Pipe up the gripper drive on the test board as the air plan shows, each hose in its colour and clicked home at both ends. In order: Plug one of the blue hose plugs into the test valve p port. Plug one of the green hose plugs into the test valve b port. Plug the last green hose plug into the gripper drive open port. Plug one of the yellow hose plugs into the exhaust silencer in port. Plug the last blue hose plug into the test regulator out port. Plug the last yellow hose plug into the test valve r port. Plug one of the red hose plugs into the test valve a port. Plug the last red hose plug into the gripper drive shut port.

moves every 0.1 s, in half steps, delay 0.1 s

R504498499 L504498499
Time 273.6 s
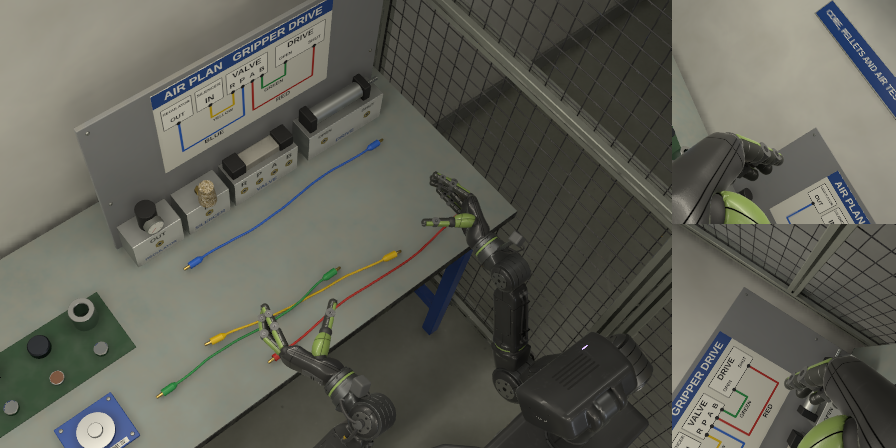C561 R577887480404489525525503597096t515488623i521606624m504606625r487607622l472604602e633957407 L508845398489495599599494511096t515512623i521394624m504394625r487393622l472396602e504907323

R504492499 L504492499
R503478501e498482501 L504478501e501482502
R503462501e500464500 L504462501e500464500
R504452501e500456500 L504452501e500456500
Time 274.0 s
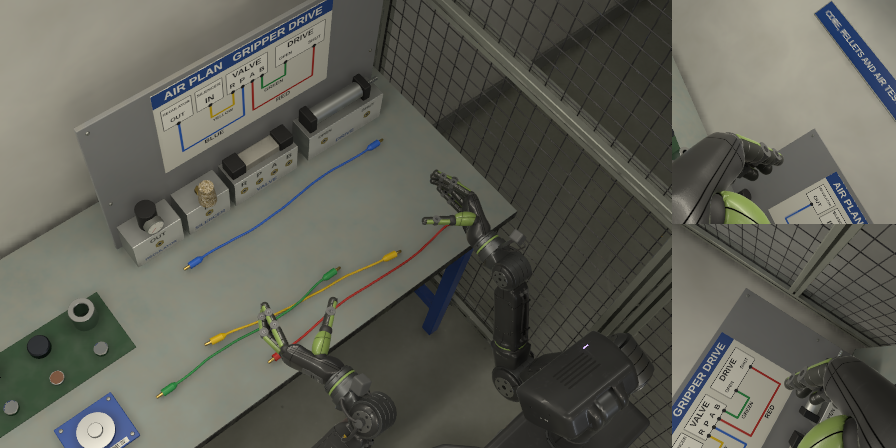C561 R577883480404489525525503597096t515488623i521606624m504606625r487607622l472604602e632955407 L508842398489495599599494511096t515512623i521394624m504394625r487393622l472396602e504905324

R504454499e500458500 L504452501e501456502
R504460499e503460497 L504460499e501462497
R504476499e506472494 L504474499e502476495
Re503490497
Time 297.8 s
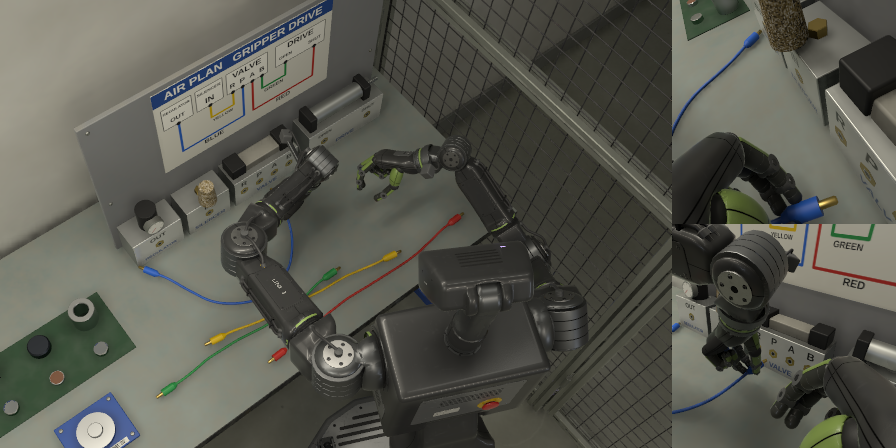C561 R549925509457583465420483558030t515525624i524570625m506570625r490540566l479539559e636926465 L496949509499594535577478560010t515466625i524441625m506441625r490458558l478459553e480884444

R528506581503504490500 L492514501498488501500t501491498i499504499m500504499
R532508593503506490500 L490508508
R532508593503506490500 L497502503500498500500r500499499
R533506590503506490500 Lt501493498
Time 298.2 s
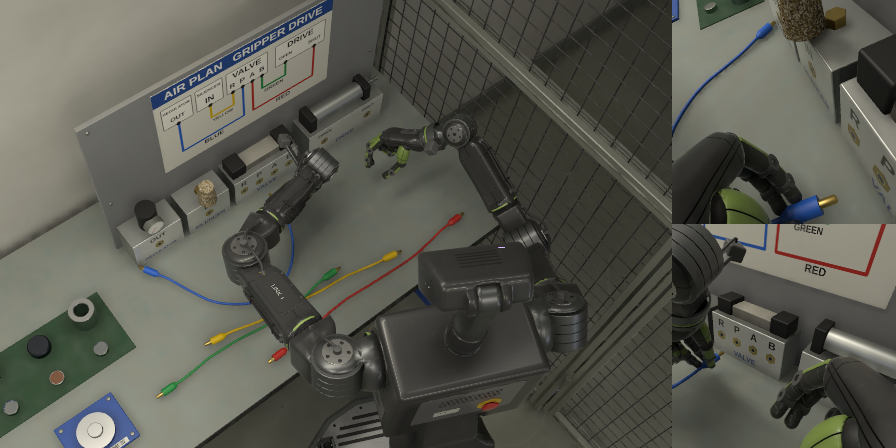C561 R555928527461586467421487560030t515525624i524570625m506570625r490540566l479539559e635919471 L495952509497594534573479565010t515465625i524440626m506441626r490458558l478459552e482892443

R533504588504506492500 Lt501495498i499503499m500503498r501500500
R528504575504506494500 Lr500501501l501501501
R522502558 Lm500503499r500501502
R513500531503502497500 Lt500494498l500501502
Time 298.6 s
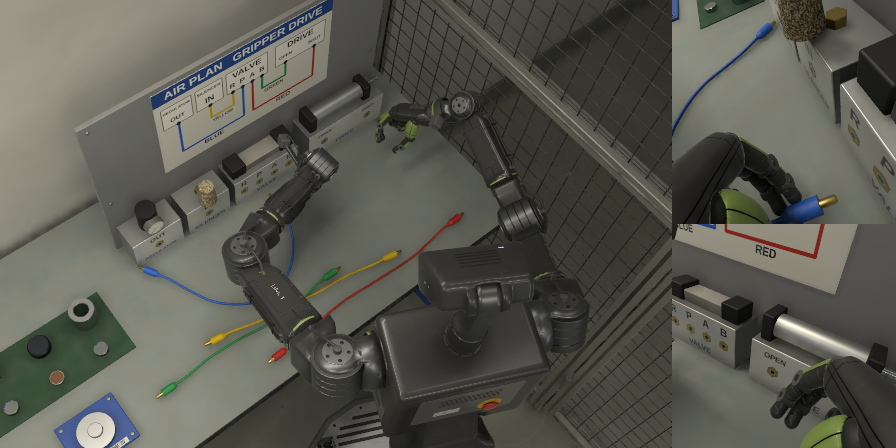C561 R562929545464588469423490563030t515525624i524570625m506570625r490540566l479539559e630906478 L495952509497594534572478566010t515466625i523440626m506441625r490458558l479459553e481892443

R505498509 Lt501490497i500505498m500504498l500500501
Lm500505498r500499499l500499499
Lt501490497r500499498
R501498496500500500500 Lt501488497i499505499r500499497l500499498
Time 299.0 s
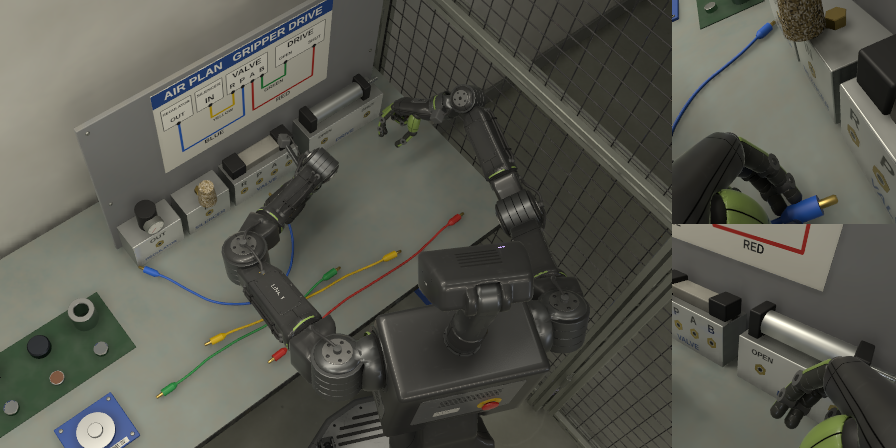C561 R563929548465589470423491563030t515525624i524570625m506570625r490540566l479539559e628901480 L495952509497594534572478566010t515466624i524441625m506441625r490458559l478459553e481892443

Ll500499498
L497496503497498499500
L488492515494496494500t501490497
L481488526490494491500t500492497m500504498
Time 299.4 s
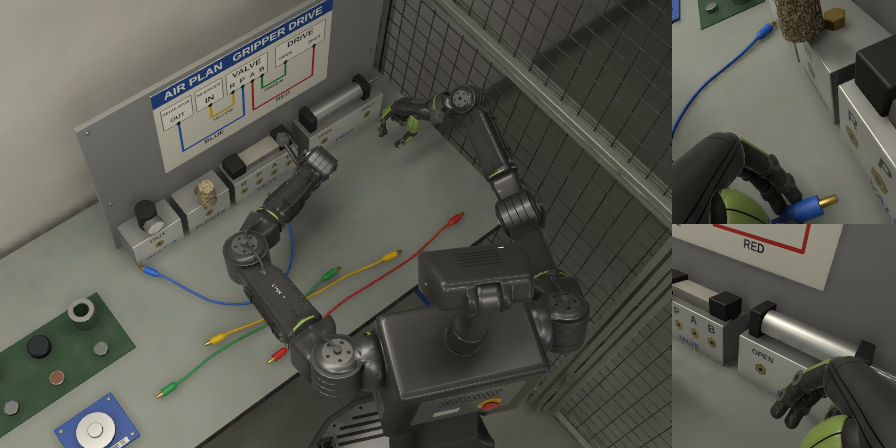C561 R563929548465589470423491563030t515525624i524570625m506570625r490540566l479539559e628901480 L494951509497594533572479567009t515465625i524440626m506441625r490457556l478458551e482891444

L481488530488494489500t500494499i499504499m500504499r500500501l501501501
L483488525488496491500m500503499l501501502
Lr500501502
Lt500494498r500501502l500501502
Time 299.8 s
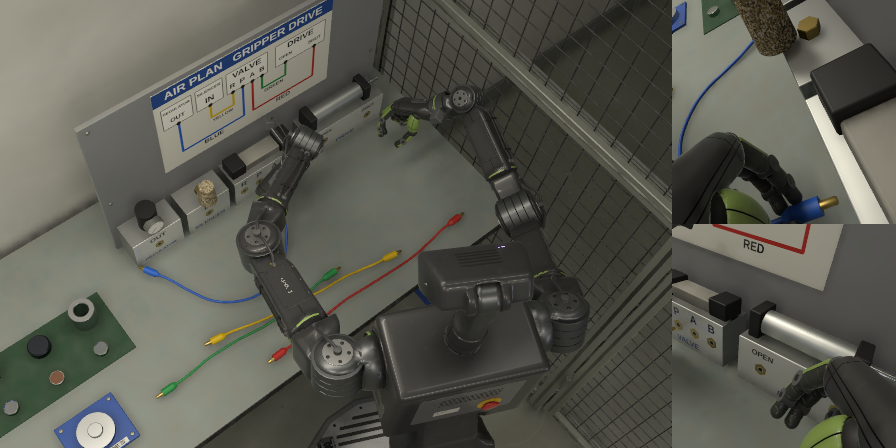C561 R563929548465589470423491563030t515525624i524570625m506570625r490540566l479539559e628901480 L490949516503597525567480571010t515466625i524441626m507441626r490457557l479459552e488889448

L501498496t500495498i499503499r500501502l500501502
Lm499502499r500501503
L499498498t500496499i500502499l501500502
L498496501500496500500r500501503l501500502
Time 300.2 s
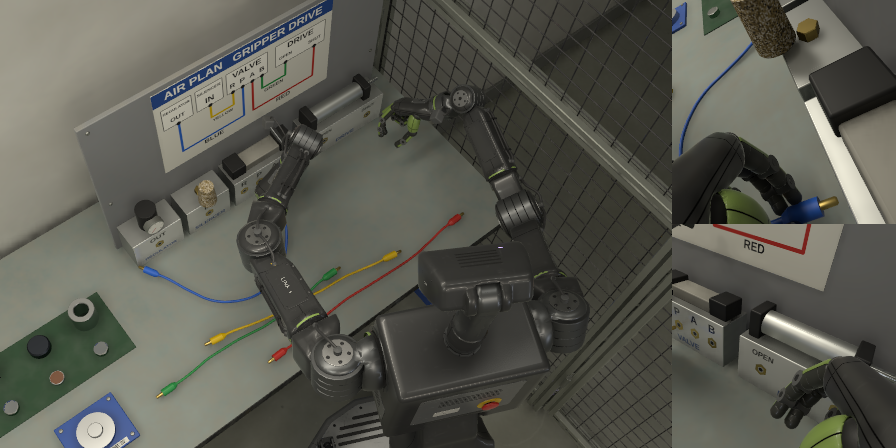C561 R563929548465589470423491563030t515525624i524570625m506570625r490540566l479539559e628901480 L490949515503597525567480571010t515466625i524441626m506441626r490459560l478460554e489889449

L497494503t501495499m500502499r500500502
L497496503500498500500t501493498i499503499m500503499r500500501
L496498501r500500499
L496496501l500500499
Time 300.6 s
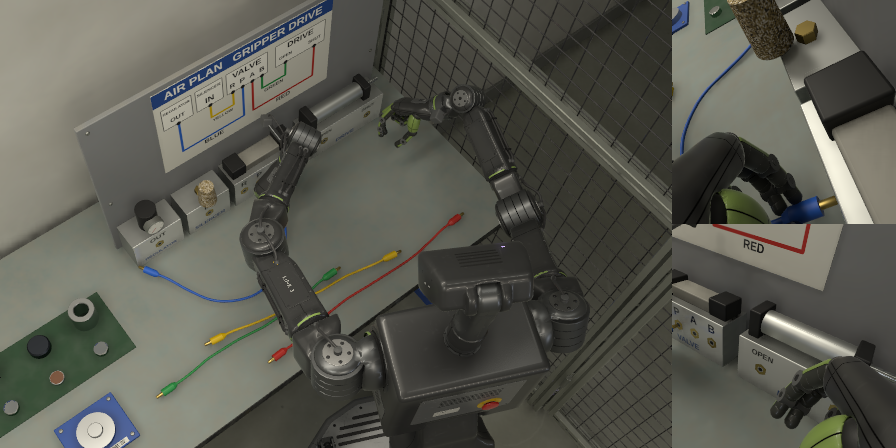C561 R563929548465589470423491563030t515525624i524570625m506570625r490540566l479539559e628901480 L489949517503597525566480572010t515466625i524441626m506441626r490459563l479460556e490889449

L496496501
L496498501r500499499
L496498501
L498496501
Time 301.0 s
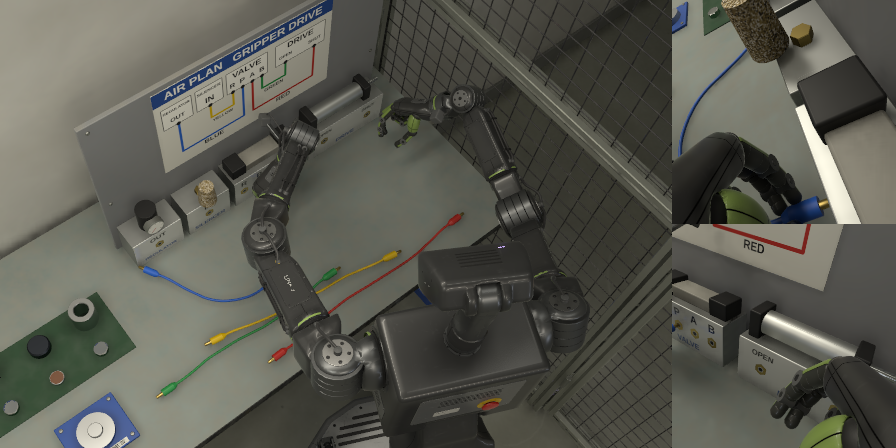C561 R563929548465589470423491563030t515525624i524570625m506570625r490540566l479539559e628901480 L488949518503597525566480572010t515466625i524441626m506441626r490459561l479460555e491888450

hold
hold
hold
hold
Lt501490498i499505499m500505498
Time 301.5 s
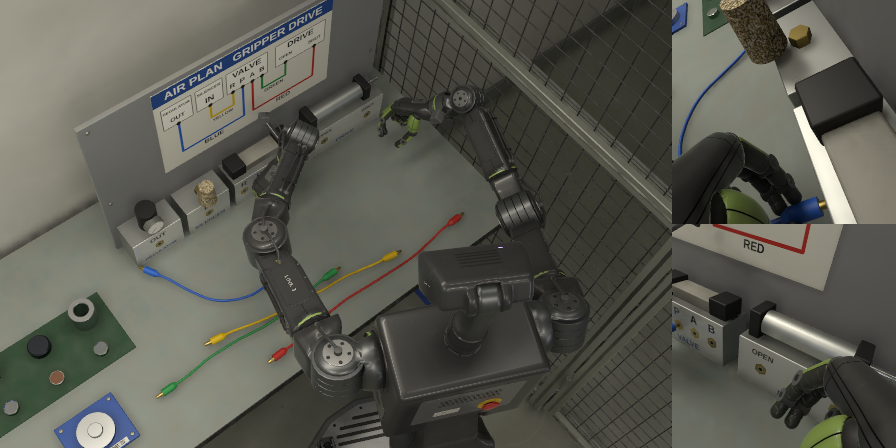C561 R563929548465589470423491563030t515525624i524570625m506570625r490540566l479539559e628901480 L488949518502597525566480572010t515466625i524441626m506441626r490459561l479460555e492888450

Lt502483495i499509497m500508496r500500499l500500499
L499498496t503477491i498512495m500512494r500499498l500499498
Lt503476491r500500497
Lt503475490i498512496l500499498
Lt504473488i498514495m498514494r499499497l500499498
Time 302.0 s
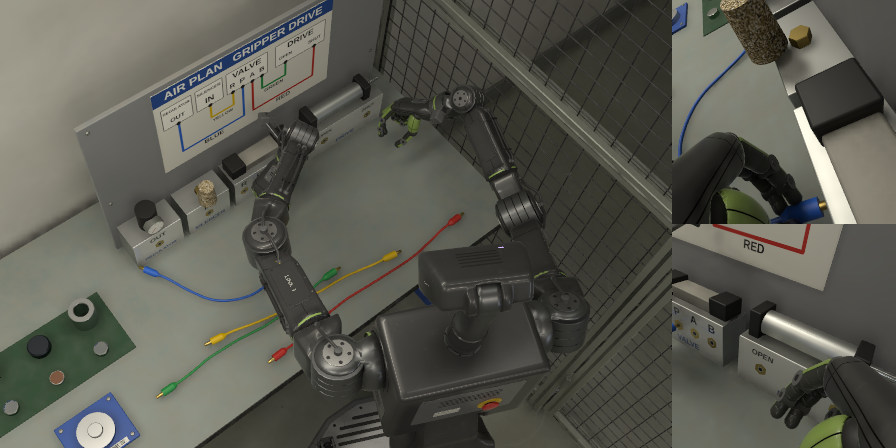C561 R563929548465589470423491563030t515525624i524570625m506570625r490540566l479539559e628901480 L488949518502597525566480572008t514464625i524442625m507441625r490458559l478459554e491888450

L498498501t504470486i497515494m498515493
L497498503t504469485i496516493m498516492
R501498497 L493498505l500500499
L490498508
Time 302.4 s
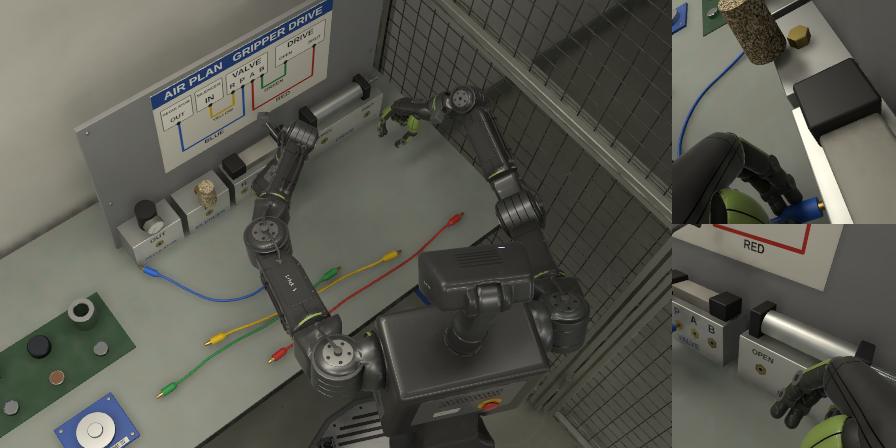C561 R563929548465589470423491563030t515525624i524570625m506570625r490540566l479539559e628901480 L488949518503597525566480572007t513463624i524442625m506441626r490457557l478458552e492888451

L489498510
L489498510
L488498508505500496500
L484498508514500485500
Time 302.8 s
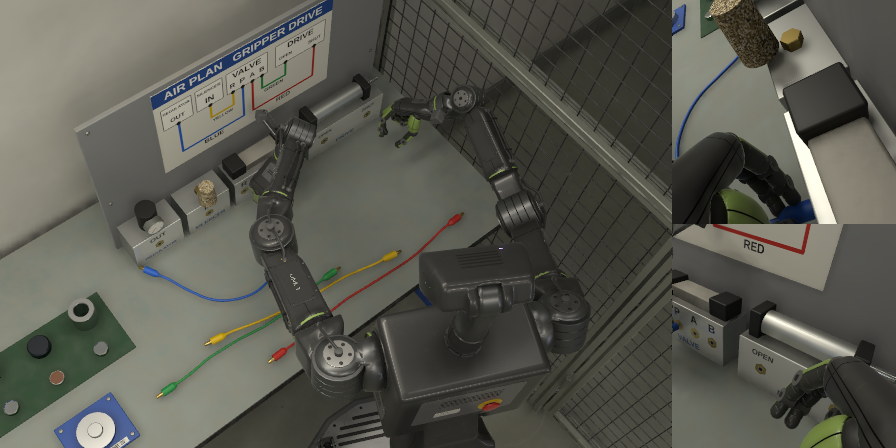C561 R563929548465589470423491563030t515525624i524570625m506570625r490540566l479539559e627901480 L487949520503597524566480572007t512463624i522442625m504441626r490457556l478458551e495888452

L482500508516500484500
L485498512501500504500
L489498512489500518500
L492496513
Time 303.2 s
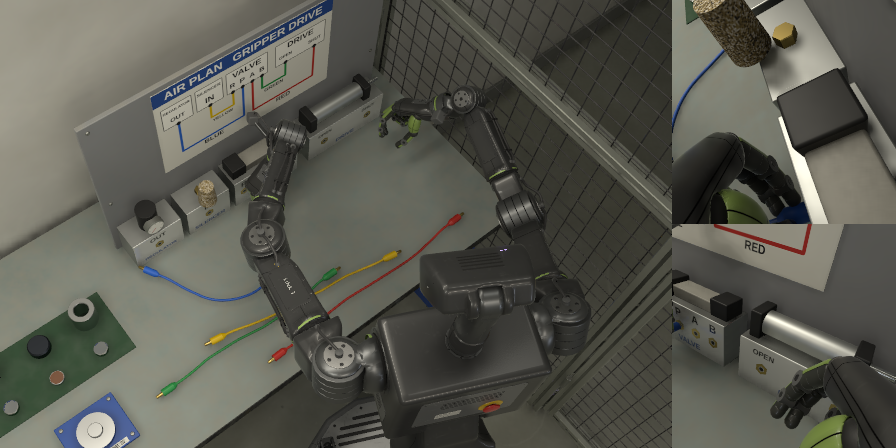C561 R563929547465589470423491563030t515525624i524570625m506570625r490540566l479539559e627901480 L486949520509596528565473571007t510463624i522442625m504441626r490457556l478458551e492888451

L489496512500500506500
L488498508
L491500503503500501500t507476490i499514495m502515493
L497500499t507481493i500511496m502512494l501500501
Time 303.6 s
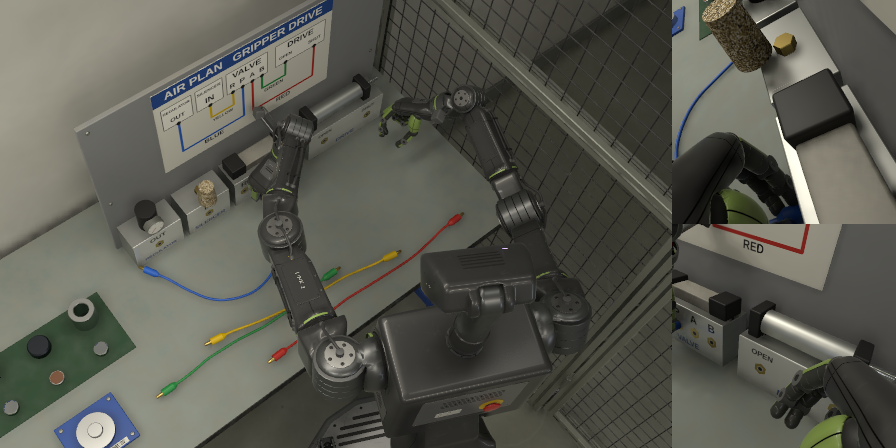C561 R563929548465589470423491563030t515525624i524570625m506570625r490540566l479539559e627901480 L485949521503597524566480573006t510462623i522442625m504440626r490457556l478458551e498887453

L501500496t506486496i500508498m502509496r500500501
Lt505488496r500501502l501501502
Lt503491498i498505499m500507498r500501503l501501503
L497498499
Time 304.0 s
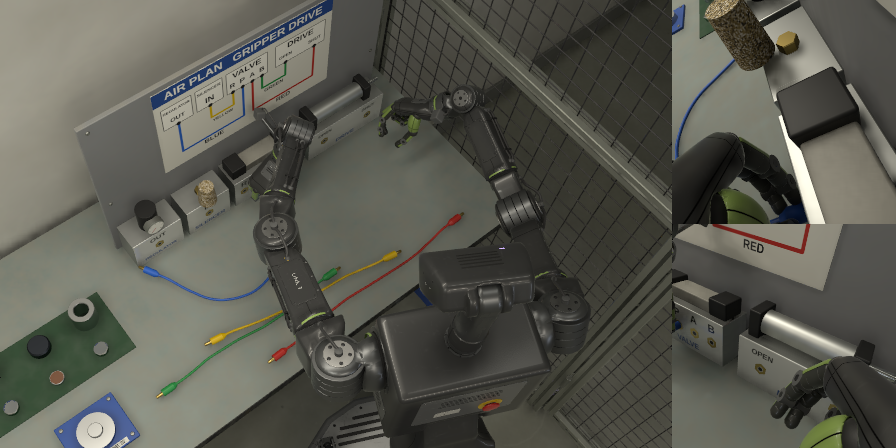C561 R563929548465589470423491563030t515525624i524570625m506570625r490540566l479539559e627901480 L486949521503597525566480573008t512464624i524442626m506440626r490457557l478459552e496888453

Lt504488497i499507498m500508497r500501502
Lt504487496i499507497
Lt502492498i499504499m500505498
Lt500499500i499500500m500501500r500499499
Lt500502500i500498500m500498500r500499499
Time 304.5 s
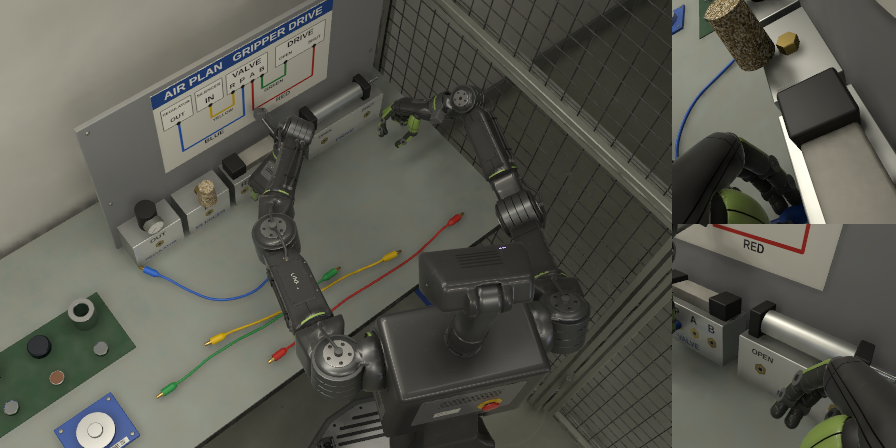C561 R563929548465589470423491563030t515525624i524570625m506570625r490540566l479539559e627901480 L486949521503597525566480573008t512464625i524441626m507440627r490459560l479459554e496888452

Lt500504500i500496500m500496500
Lt501508499i500492499m500493499r500500501
Lt503512499i500489499m499489498r500501503l500501502
Lt503509500i500492500m500493499r500501504l500501504
